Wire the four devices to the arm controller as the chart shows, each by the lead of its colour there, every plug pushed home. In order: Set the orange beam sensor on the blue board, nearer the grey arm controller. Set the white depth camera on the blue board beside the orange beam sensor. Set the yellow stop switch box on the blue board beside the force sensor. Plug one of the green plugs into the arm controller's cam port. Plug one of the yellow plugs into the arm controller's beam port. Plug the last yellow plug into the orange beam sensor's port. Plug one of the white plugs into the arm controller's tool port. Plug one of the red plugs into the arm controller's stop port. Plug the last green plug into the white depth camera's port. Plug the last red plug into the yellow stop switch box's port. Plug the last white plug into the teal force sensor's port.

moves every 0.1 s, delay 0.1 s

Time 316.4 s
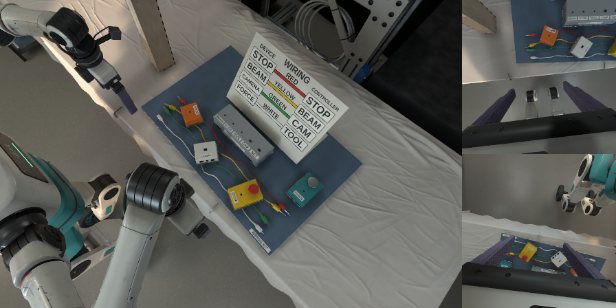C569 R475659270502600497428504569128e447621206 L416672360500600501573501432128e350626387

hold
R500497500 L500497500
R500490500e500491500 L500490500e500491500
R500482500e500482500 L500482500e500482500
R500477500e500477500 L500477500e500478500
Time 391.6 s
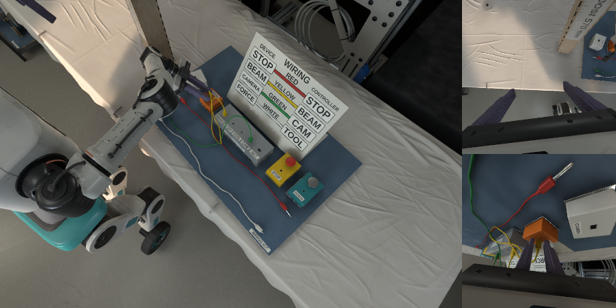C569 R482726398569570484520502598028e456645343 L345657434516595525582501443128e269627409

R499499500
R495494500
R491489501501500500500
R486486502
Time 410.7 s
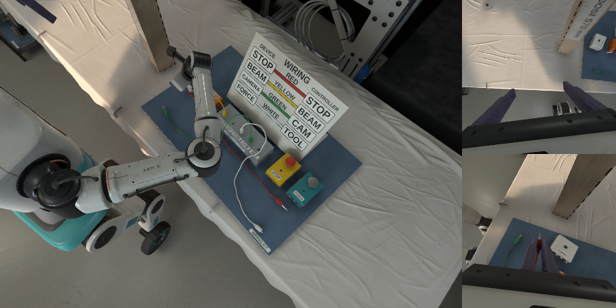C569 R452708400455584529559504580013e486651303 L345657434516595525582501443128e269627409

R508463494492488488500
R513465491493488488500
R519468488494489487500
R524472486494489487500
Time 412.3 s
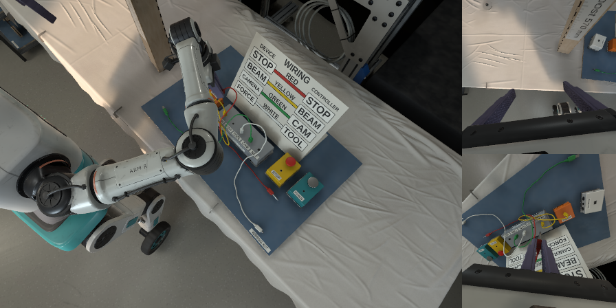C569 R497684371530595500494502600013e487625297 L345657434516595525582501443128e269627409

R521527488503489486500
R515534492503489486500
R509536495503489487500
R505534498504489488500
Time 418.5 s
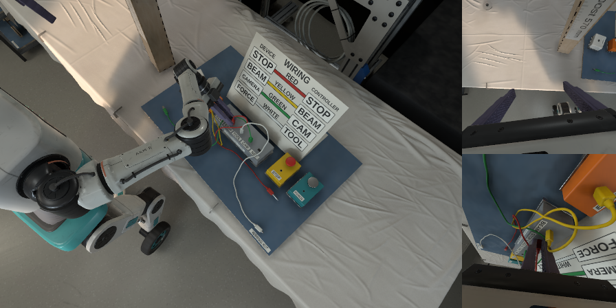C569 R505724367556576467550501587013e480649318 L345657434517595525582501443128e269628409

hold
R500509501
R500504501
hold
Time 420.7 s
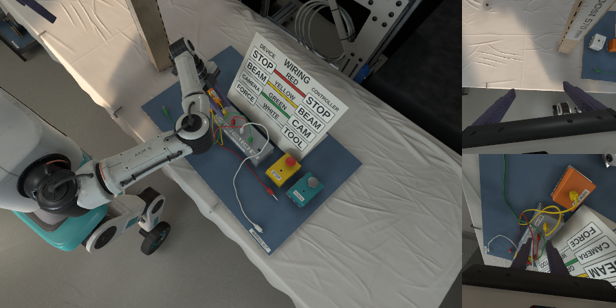C569 R498707371541587472554501584038e482642316 L345657434516595525582501443128e269628409

R483471505509506515500e506483486
R477478506509506515500
R470485506509506515500
R466490506510506514500
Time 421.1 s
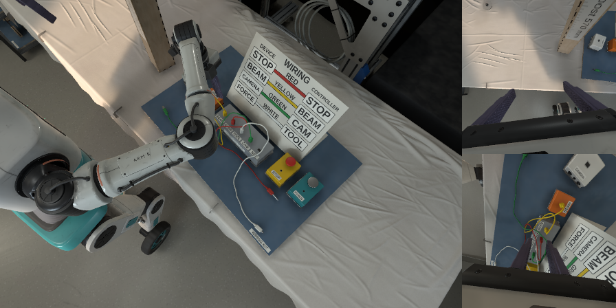C569 R489695373518597483561503579038e484634309 L345657434516595525582501443128e269627409

R466495506511506514500
R466499506511506514500
R466503506511506514500
R466506505511506513500
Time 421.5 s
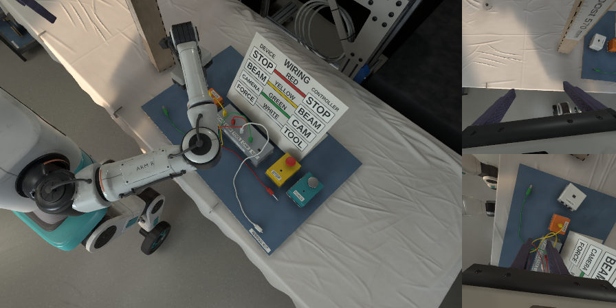C569 R474693375497600499567503574038e487636303 L345657434517595525582501443128e269627409

R467507505512506513500
R468510505512505513500
R469513505512505513500
R470517505513506513500
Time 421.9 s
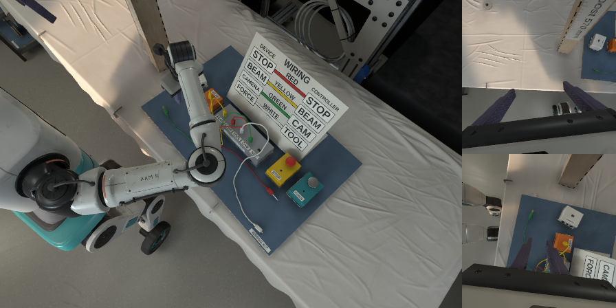C569 R459697378479596518573503568038e489642294 L345657434517595525582501443128e269627409

R470520506513506512500
R472522506513505512500
R474524507514505512500
R478526506514506511500
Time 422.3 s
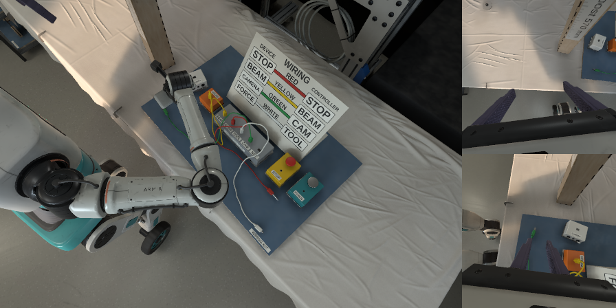C569 R447706381465585539578504563038e490650283 L345657434517595525582501443128e269627409

R482527503514506510500
R486529502515506510500
R489531502515506510500
R492530502514505509500
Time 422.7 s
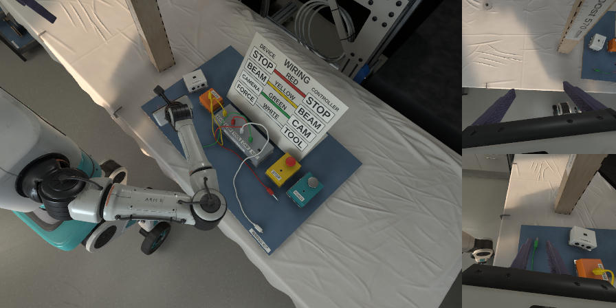C569 R439719382457568559583504556038e488659272 L345657434517595525582501443128e269627409

R495528502512504508500
R498521502509504505500
R499512502
R499506501501500501500
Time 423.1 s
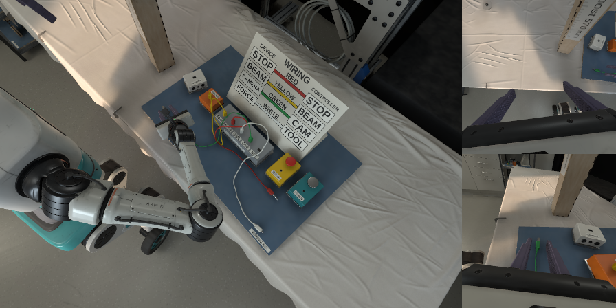C569 R437729383455554572586503551038e485667267 L345657434517595525582501443128e269627409

hold
R501500500500500500500
hold
R500500500
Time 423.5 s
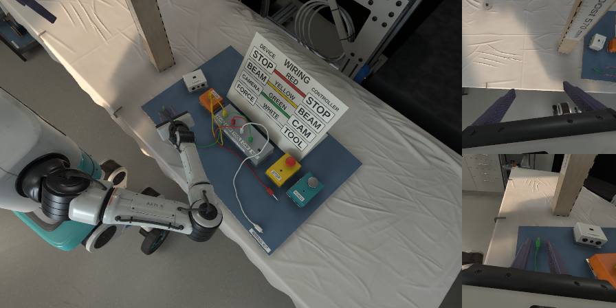C569 R437730383455553572586504551038e485668267 L345657434516595525582501443128e269627409

hold
R497505505500501500484
R493512513500503500500
R491517515499503500500
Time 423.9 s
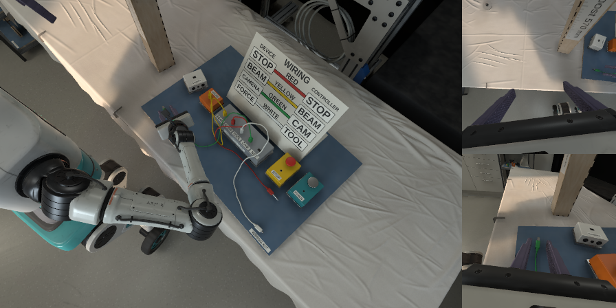C569 R436732385456553572586503550038e485669268 L345657434516595525582501443128e269627409

R493516510499502500500
R497513505
R499512502
R500509501
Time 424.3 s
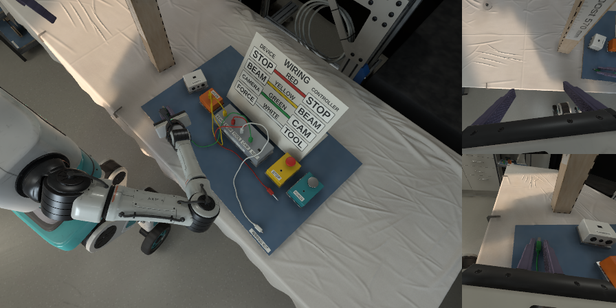C569 R433738389457554573587504548022e483674273 L345657434516595525582501443128e269627409

hold
hold
hold
R500504499499500500478
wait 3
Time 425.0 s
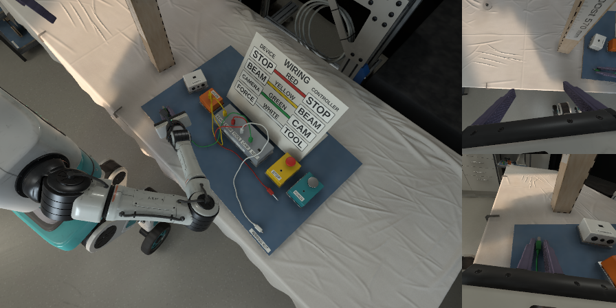C569 R433739390457553573588504548021e482675274 L345657434517595525582501443128e269627409

hold
hold
R500501498
R500495498
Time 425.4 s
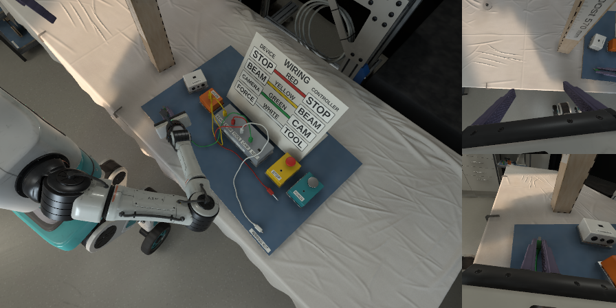C569 R433739389457553574588504548013e482675274 L345657434517595525582501443128e269627409

R500488498
R500482500
R499485500
hold
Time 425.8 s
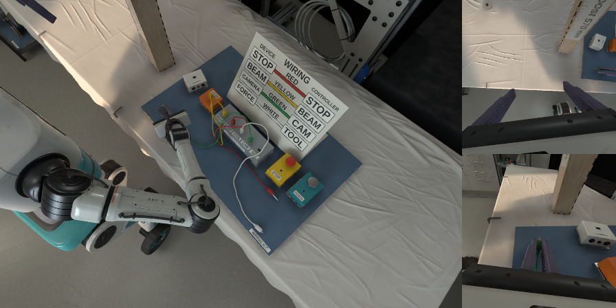C569 R433735389457554573588504548013e483674272 L345657434516595525582501443128e269627409

hold
hold
R500489502495494497500
R501478502490489493500
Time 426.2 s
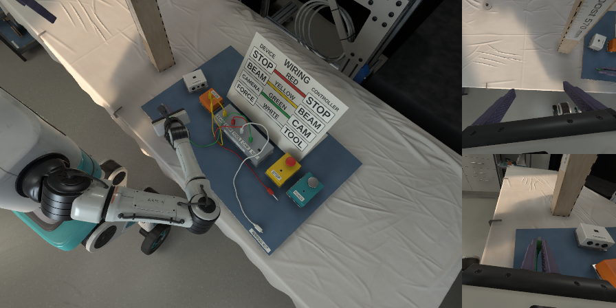C569 R433733389457554573588504548013e483673272 L345657434516595525582501443128e269627409

R501474502488487492500
R502475502488487492500
R503475504489486491500
R504476505490487491500
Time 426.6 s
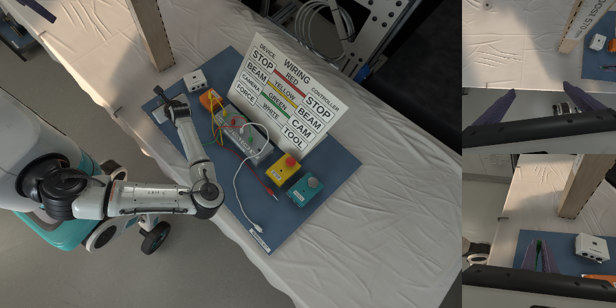C569 R434723390453569555578504562013e487665282 L345657434516595525582501443128e269627409

R505476507490487490500
R507477509491487489500
R510478511491487489500
R511480512492487489500
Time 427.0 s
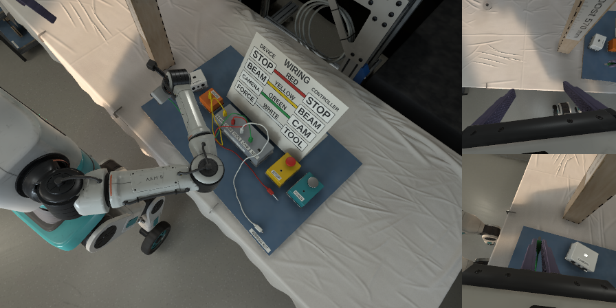C569 R436712393455583534564504576013e487657297 L345657434516595525582501443128e269627409

R511481513492487488500
R512482514493488488500
R513483515494488488500
R514485515495487487500
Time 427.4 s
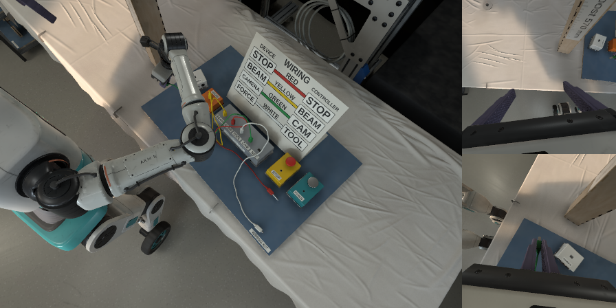C569 R441703399465592515549505587013e482648315 L345657434516595525582501443128e269627409

R514487516495487486500
R515489518496487486500
R516492518497487486500
R517494518497487486500
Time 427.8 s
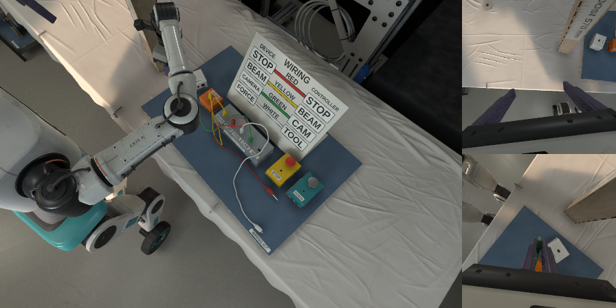C569 R448697406482598502531504595013e472639329 L345657434516595525582501443128e269627409

R517496519498488486500
R517498520499488486500
R517502520500487486500
R516507519500487486500
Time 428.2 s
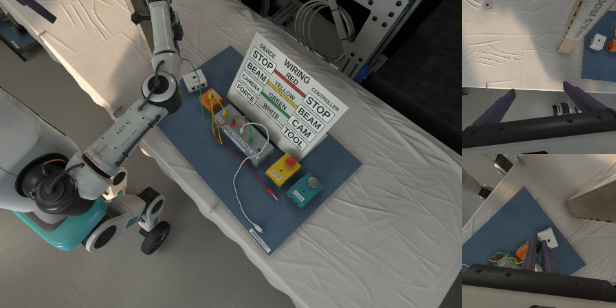C569 R455695414502600496513504599013e460634340 L345657434516595525582501443128e269627409

R515513518501487485500
R513517516502487486500
R510521512502487486500
R506524508502487486500
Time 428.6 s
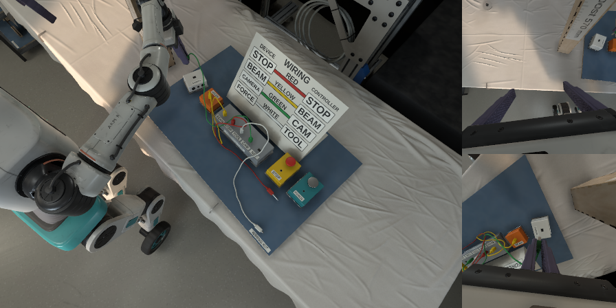C569 R462700422524597499493503600013e453635345 L345657434516595525582501443128e269627409

R503525504503487486500
R501526501504487487500
R500526500505487488500
R501523499505488489500
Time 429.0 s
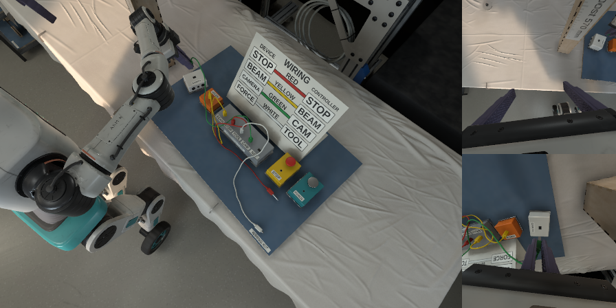C569 R464711424544589509474503597013e455639344 L345657434517595525582501443128e269627409

R500518499502493494500
R499514499
R499509500500500500500
R500505501
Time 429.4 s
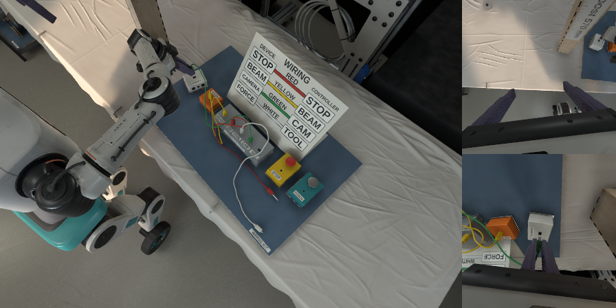C569 R464719423551584518463502593013e457643342 L345657434517595525582501443128e269627409

R500503501
hold
hold
hold
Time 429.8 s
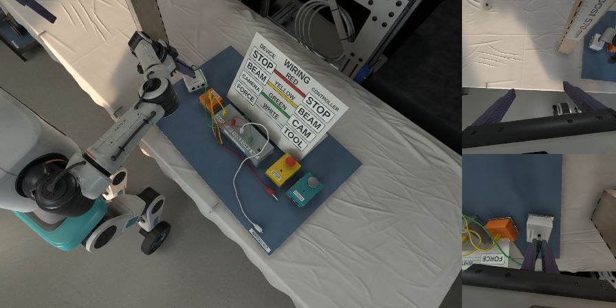C569 R464721424551584519463502593013e457644343 L345657434516595525582501443128e269627409

R501502499
R502505500
R502506500
R500505501
R500506500
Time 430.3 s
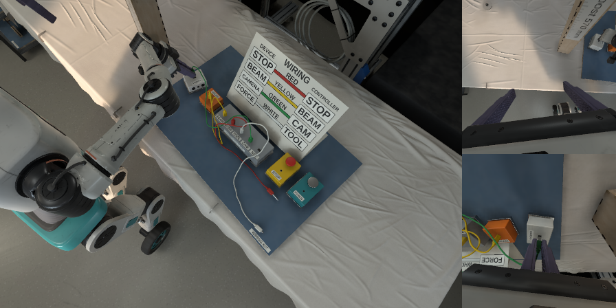C569 R464723424551584518463502593013e457644343 L345657434516595525582501443128e269627409

R500507500
hold
R500503500
hold
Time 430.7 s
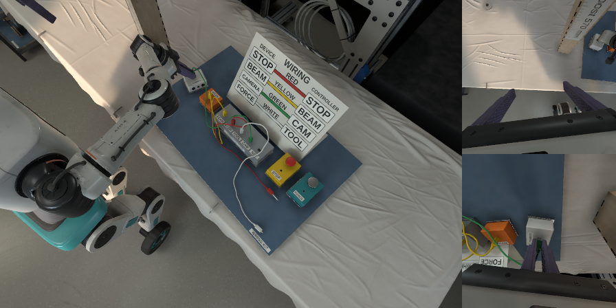C569 R464725424551584518464502593013e456646343 L345657434517595525582501443128e269627409

hold
R500504500
R500506500
R500508500
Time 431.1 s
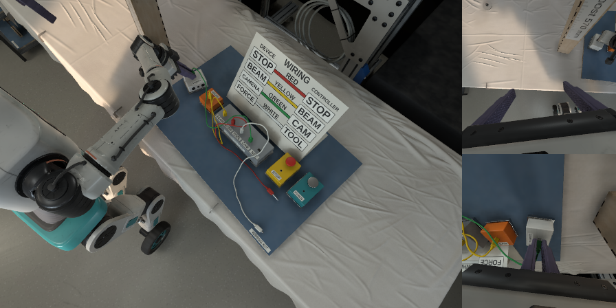C569 R464725424551584519464502593013e456646343 L345657434517595525582501443128e269627409

R500511500
R501513500
R501512500
R501512500
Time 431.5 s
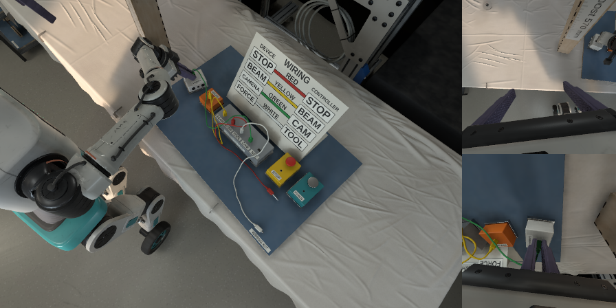C569 R464727424552583519464502593013e456647343 L345657434517595525582501443128e269627409

hold
R501507500
R501502500
R501501500
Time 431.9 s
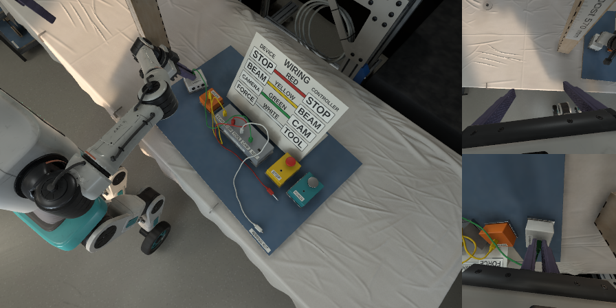C569 R464727424552583519464502593013e456647343 L345657434517595525582501443128e269627409

hold
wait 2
R501501500500500500515
R501501500500500500513
hold
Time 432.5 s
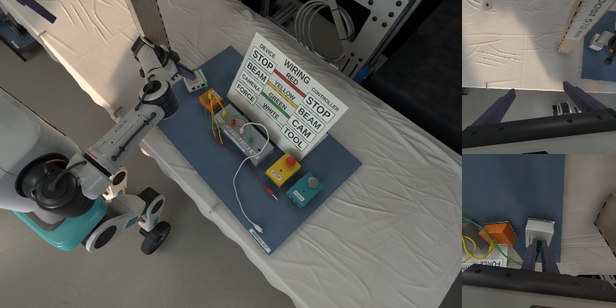C569 R464727424551584518463502593013e456647343 L345657434517595525582501443128e269627409

hold
hold
hold
R499498500
R496492499
